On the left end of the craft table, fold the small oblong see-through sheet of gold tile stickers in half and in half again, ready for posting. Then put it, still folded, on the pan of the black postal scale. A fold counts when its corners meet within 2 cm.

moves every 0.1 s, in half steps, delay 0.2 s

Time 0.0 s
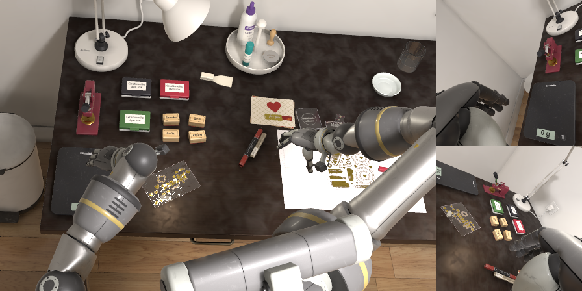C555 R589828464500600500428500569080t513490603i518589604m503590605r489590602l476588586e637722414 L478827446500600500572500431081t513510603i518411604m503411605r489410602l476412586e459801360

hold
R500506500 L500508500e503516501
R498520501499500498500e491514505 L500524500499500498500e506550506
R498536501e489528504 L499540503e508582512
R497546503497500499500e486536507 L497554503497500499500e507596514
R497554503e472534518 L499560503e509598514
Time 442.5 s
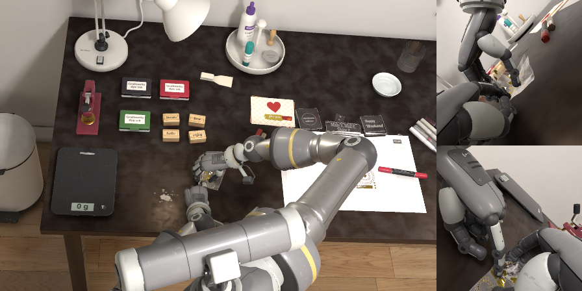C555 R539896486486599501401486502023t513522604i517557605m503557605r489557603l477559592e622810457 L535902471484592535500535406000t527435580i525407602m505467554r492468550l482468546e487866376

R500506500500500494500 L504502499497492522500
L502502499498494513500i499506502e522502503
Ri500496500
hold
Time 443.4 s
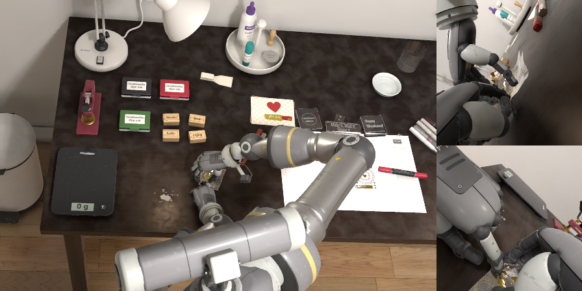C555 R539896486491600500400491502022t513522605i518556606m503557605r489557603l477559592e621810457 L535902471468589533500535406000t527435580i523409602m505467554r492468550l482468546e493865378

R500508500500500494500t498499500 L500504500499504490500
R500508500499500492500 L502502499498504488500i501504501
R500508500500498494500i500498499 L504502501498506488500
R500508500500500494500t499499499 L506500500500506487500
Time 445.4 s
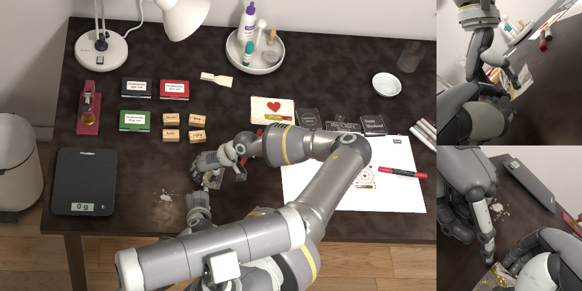C555 R539897486501600500400501502023t512522604i518558605m503557605r489558602l477560592e619810459 L538899465498594534501534406000t527435580i524407602m505467554r492468550l482468546e484870371

Ri500502501 L526500512500498506500e524490521
L519502519501498504500
L514506521
Rt501499500 L507512519501500502500
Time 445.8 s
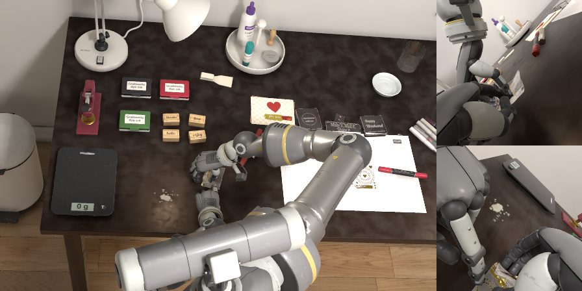C555 R539897486501600500400501502023t513521604i518557605m503557605r489558602l477560592e620810459 L543899468492594534501534406000t527435580i524408602m505467554r492468550l482468546e490868375

L502514512
L502514506
L501512502
L501510502
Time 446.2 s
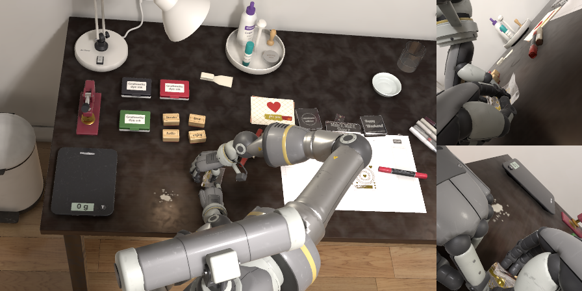C555 R539897486501600500400501503023t513521604i518557606m503557605r489558602l477560592e620811458 L544902470491593534501535406000t527435580i524407602m505467554r492468550l482468546e493867376

Rt500500501i500502500
hold
Rt500501500 L498504501i500502500
hold
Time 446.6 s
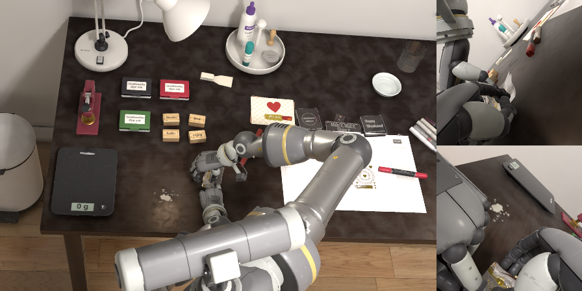C555 R539897486501600500400501503023t513521605i518558605m503557605r489558602l477560592e620810459 L545902470491593535500535406000t527435580i524406602m505467554r492468550l482468546e493868376

hold
R501500497500502506500 Li499503501
R502492495501506515500i500499500l500499500
R502484495501510521500 L500502500498500501500i499504502
